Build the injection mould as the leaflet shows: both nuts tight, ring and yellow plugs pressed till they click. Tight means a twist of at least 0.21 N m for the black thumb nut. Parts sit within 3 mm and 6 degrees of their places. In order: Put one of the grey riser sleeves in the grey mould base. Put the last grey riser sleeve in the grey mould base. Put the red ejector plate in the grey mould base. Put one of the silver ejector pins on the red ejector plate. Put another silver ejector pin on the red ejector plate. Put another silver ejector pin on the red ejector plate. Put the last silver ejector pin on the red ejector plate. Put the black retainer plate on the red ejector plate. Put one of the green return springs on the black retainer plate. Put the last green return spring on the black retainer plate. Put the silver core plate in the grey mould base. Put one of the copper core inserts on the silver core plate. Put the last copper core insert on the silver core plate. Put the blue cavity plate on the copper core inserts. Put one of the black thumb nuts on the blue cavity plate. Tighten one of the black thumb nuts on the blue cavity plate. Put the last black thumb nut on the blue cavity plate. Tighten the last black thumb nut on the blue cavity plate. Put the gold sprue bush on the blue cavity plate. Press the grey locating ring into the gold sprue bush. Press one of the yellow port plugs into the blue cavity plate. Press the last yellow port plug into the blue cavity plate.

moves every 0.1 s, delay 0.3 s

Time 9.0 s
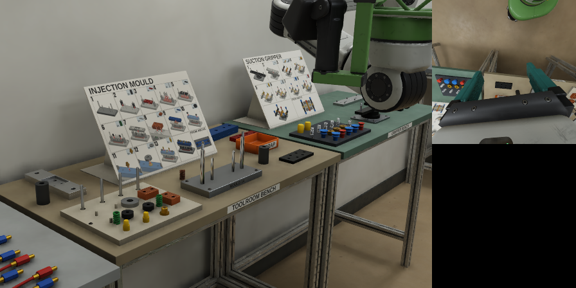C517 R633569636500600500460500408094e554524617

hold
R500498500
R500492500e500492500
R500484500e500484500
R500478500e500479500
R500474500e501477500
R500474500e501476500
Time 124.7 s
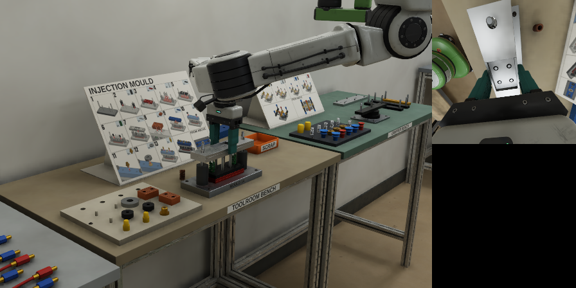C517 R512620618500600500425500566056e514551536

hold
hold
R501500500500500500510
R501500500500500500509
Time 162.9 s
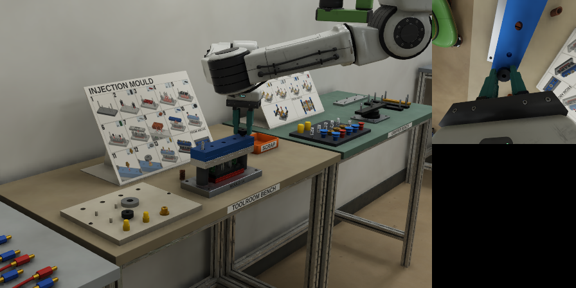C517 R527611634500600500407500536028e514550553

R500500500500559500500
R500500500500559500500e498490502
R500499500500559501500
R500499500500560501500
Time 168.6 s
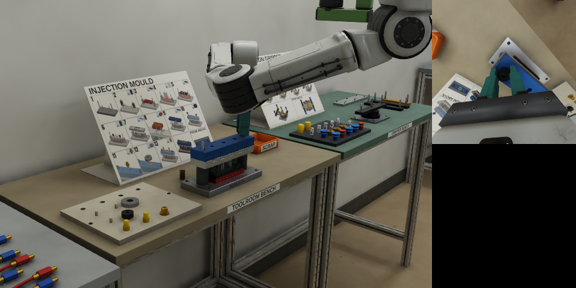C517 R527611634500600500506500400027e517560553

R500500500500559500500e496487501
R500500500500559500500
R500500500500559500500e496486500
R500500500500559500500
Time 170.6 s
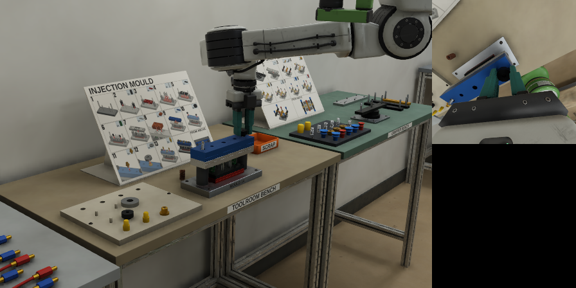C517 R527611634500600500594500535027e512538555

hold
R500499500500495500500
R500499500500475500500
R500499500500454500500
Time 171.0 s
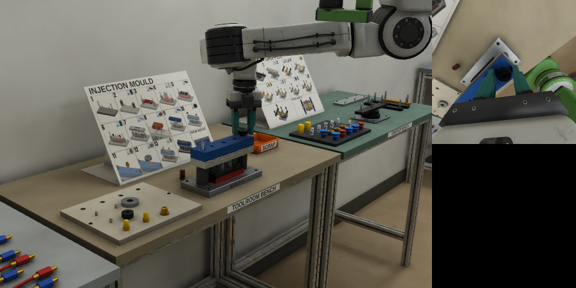C517 R527611634500600500597500524037e512537555

R500500499500443500500e501506500
R501500499500441500500
R501500500500441500500e501506500
R500500500500441500500
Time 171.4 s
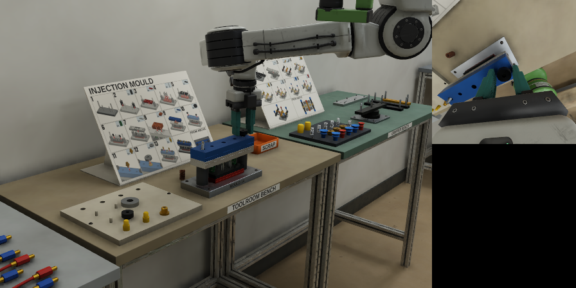C517 R526611635500600500582500557037e512539554

R500500500500440500500e501506500
R500500500500440500500
R500499500500441500500
R500499500500441500500e502508500
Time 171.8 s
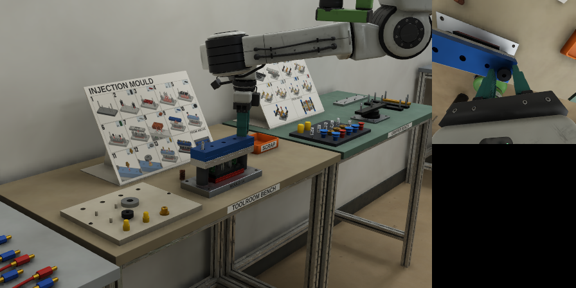C517 R527611634500600500508500600037e512542554

R501500500500441500500
R500500500500441500500
R500500500500441500500e502510500
R500499500500440500500
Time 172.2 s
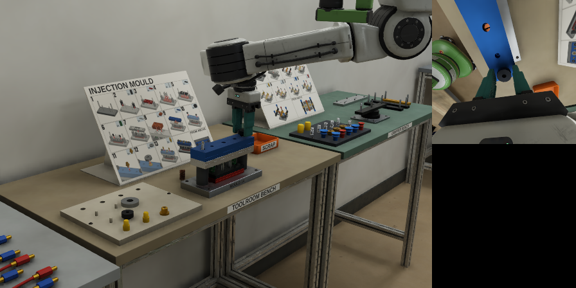C517 R526611634500600500428500569037e513545553

R500500500500440500500e503511500
R500500500500441499500
R500500500500441500500e503510500
R501500500500441500500
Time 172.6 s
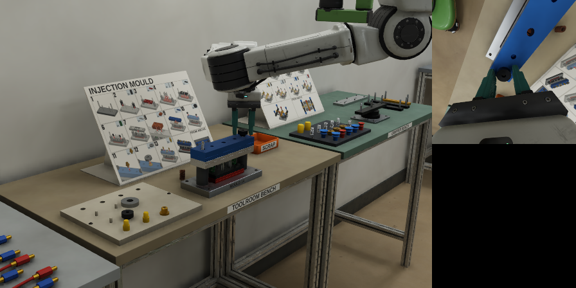C517 R526611634500600500401500488037e514550553

R501499500500441500500
R500500500500441500500e505514501
R500500500500441500500
R500499500500441500500e506514501
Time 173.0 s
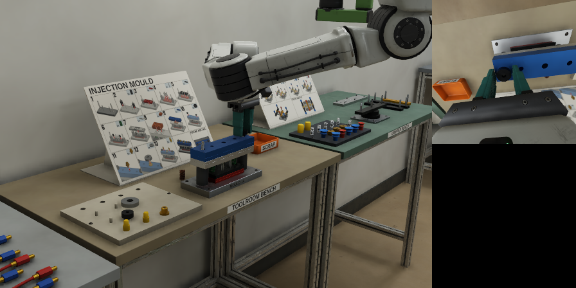C517 R527611634500600500446500416037e516555552

R500500500500440500500
R500500500500441500500e507516501
R501500500500442500500
R501499500500447500478e507515502
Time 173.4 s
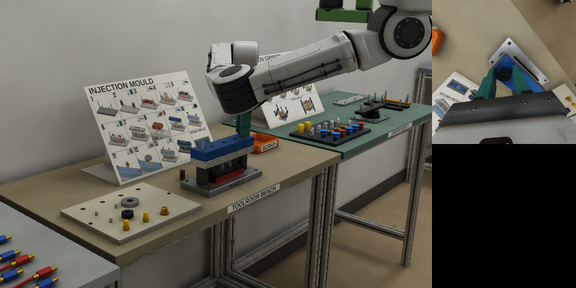C517 R526611634500600500531500405037e518562553

R501500500500466500500
R500500500500486500500
hold
hold
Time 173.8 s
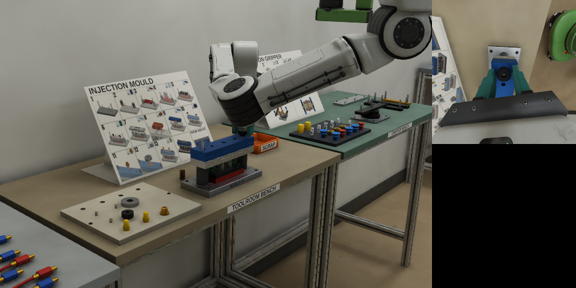C517 R527611634500600500592500461037e521569554

hold
hold
hold
R500500500500524500500
R500500500500549500500e492484498
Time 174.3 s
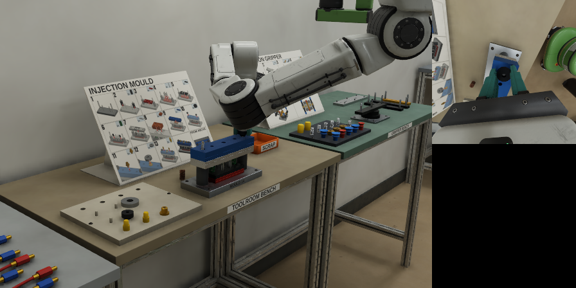C517 R527611634500600500596500473029e522570554

R500500500500559500500
R500500500500559500500e492482498
R500500500500559500500
R500500500500559501500e493483499
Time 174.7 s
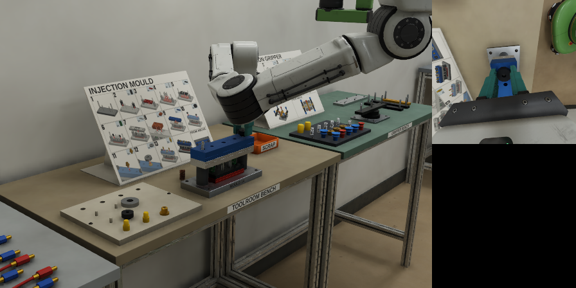C517 R527611634500600500574500433029e520567553

R500500500500559500500
R500500500500559500500e494484499
R500500500500560500500
R500500500500560500500
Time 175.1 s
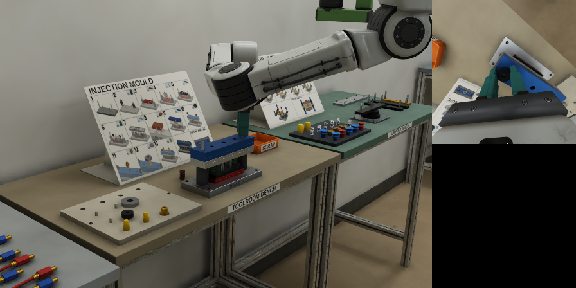C517 R527611634500600500495500400029e517560553

R500500500500559500500e496487500
R500500500500559500500
R500500500500559500500e496486499
R500500500500559500500
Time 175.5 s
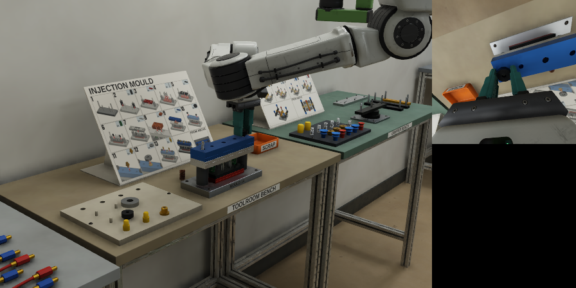C517 R527611634500600500419500441029e515554553

R500500500500560500500
R500500500500560500500e497488500
R500500500500559500500
R500500499500559500500
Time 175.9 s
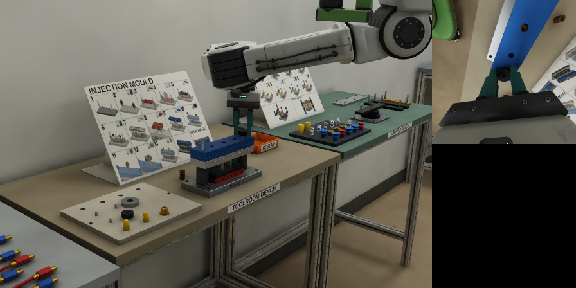C517 R527611635500600500403500525029e514548553

R500500500500559500500e498490499
R500500500500559500500
R500500500500560500500
R500500500500560500500e499493502
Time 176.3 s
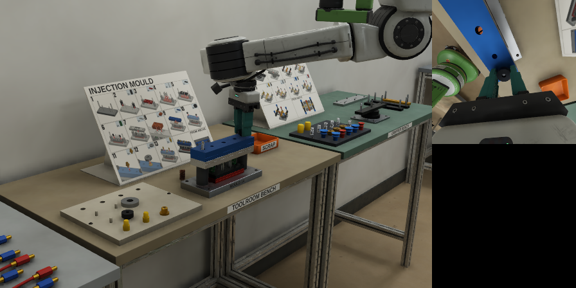C517 R527611634500600500458500591029e513544554

R500500500500559500500
R500500500500559500500e499493501
R500500500500559500500
R500500500500556500510e499492501
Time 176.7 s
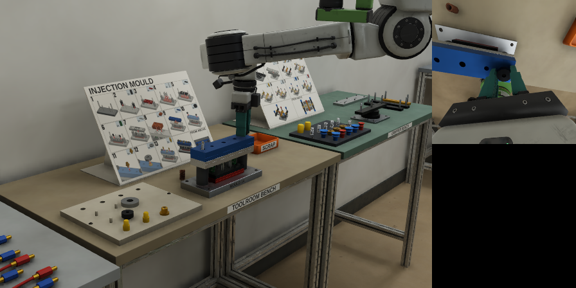C517 R527611634500600500544500590029e512541554

R500500500500535500508
R500499500500513500500
hold
hold
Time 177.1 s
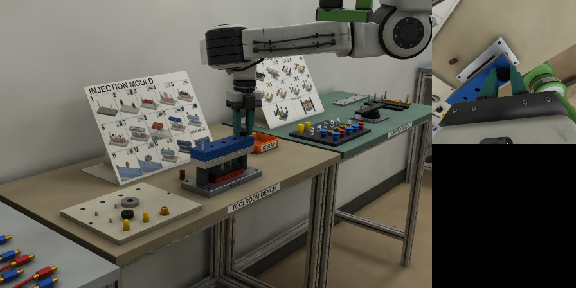C517 R527612634500600500596500529029e512538555

R500500500
R500500500500495500500
R500500500500475500500
R500500500500453500500e500504497
R500500500500443500500
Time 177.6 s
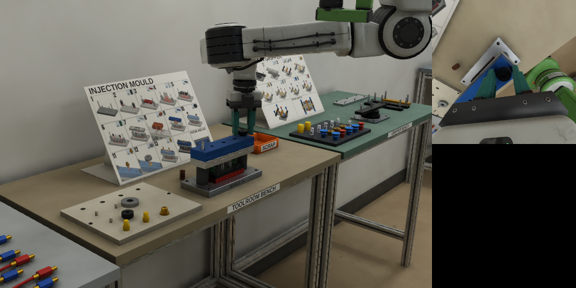C517 R527611634500600500597500524037e512537555

R500499500500441500500
R500499500500441500500e501507498
R501500499500441500500
R501500500500441500500e501506499
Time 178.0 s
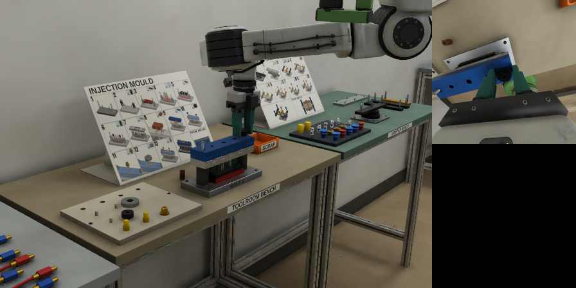C517 R526612634500600500568500574037e512539554

R500500500500441500500
R500499500500441500500
R500500500500440500500e502509500
R501500500499440500500
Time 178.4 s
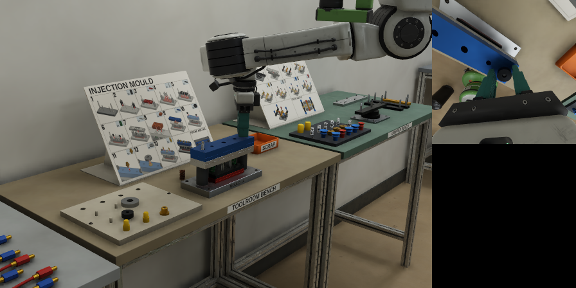C517 R527612634500600500486500599037e512542553

R500499500499441500500e502508502
R500500500500441500500
R500500500500441500500e502509499
R501500500500441500500
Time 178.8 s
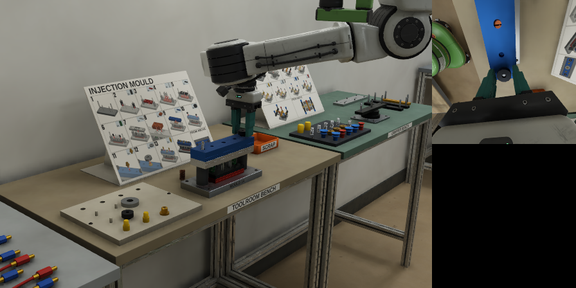C517 R527611634500600500414500551037e513546553

R500500500500441500500
R500500500500441500500e504513500
R500500500500440500500
R501499500500440500500e504511500
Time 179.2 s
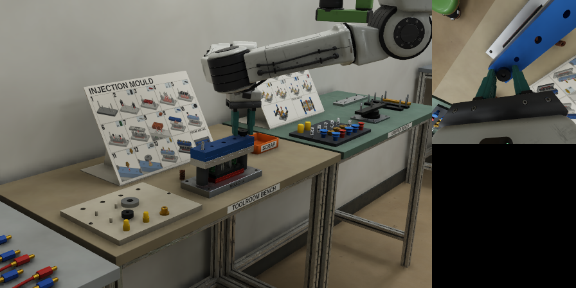C517 R527611634500600500406500467037e514551553

R500500500500441500500
R500500500500441500500
R500500500500441500500e506516501
R500499500500441500500
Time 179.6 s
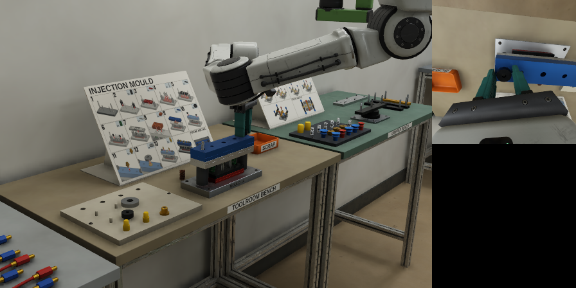C517 R527611634500600500467500406037e516557552

R501499500500441500500e506514502
R501500500500442500500
R500500500500447500478
R500500500500466500500e505509502
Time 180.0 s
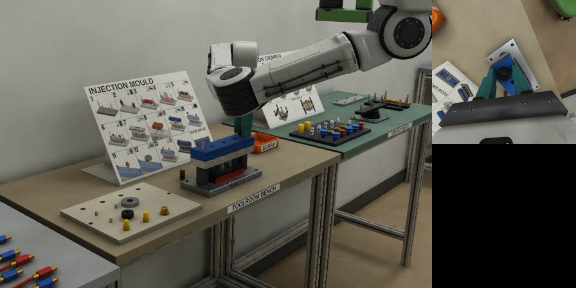C517 R526611634500600500552500414037e519564553

R500500500500486500500
hold
hold
hold
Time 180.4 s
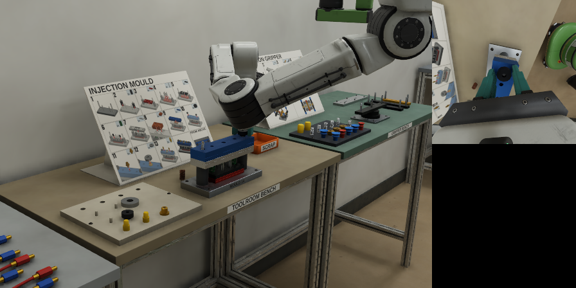C517 R526611634500600500595500470033e522569553

hold
R500500500500524501500
R500500500500549501500e492484498
R500500500500559500500
R500500500500559500500e492482499
